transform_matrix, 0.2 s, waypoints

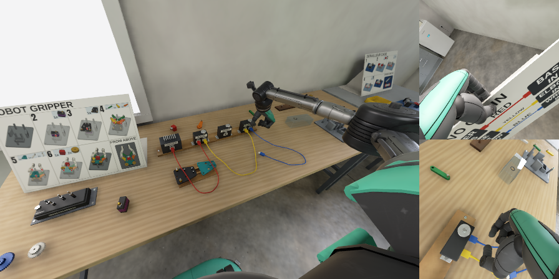R 556 -479 73, 12 24 -96, -1 -97 -24, 7, tips 18 31 106, 18 63 107, 7 44 74, -10 40 66, -22 39 59. L 105 623 380, -7 -14 -99, -45 -88 15, 0, tips 13 -38 124, 17 -51 125, 4 -51 124, -13 -49 122, -27 -53 109. Base. Camera 111 -32 534, 66 -29 -69, -38 -93 3
right matrix: 0.993 -0.013 0.121 0.556 -0.042 -0.971 0.237 -0.479 0.115 -0.241 -0.964 0.073; gripper: 0.007; thumb: 0.018 0.031 0.106; index: 0.018 0.063 0.107; middle: 0.007 0.044 0.074; ring: -0.010 0.040 0.066; little: -0.022 0.039 0.059
left matrix: 0.890 -0.450 -0.068 0.105 -0.455 -0.880 -0.135 0.623 0.001 0.152 -0.988 0.380; gripper: 0.000; thumb: 0.013 -0.038 0.124; index: 0.017 -0.051 0.125; middle: 0.004 -0.051 0.124; ring: -0.013 -0.049 0.122; little: -0.027 -0.053 0.109
base: 0.000 0.000 0.000

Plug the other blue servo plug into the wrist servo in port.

right matrix: 0.993 0.008 0.117 0.551 -0.019 -0.973 0.231 -0.479 0.115 -0.232 -0.966 0.072; gripper: 0.008; thumb: 0.017 0.029 0.106; index: 0.018 0.065 0.107; ring: -0.010 0.040 0.065; little: -0.021 0.039 0.059
left matrix: 0.890 -0.450 -0.068 0.104 -0.455 -0.880 -0.135 0.623 0.001 0.151 -0.988 0.381; thumb: 0.015 -0.058 0.117; index: 0.020 -0.035 0.118; middle: 0.004 -0.048 0.123; ring: -0.012 -0.047 0.121
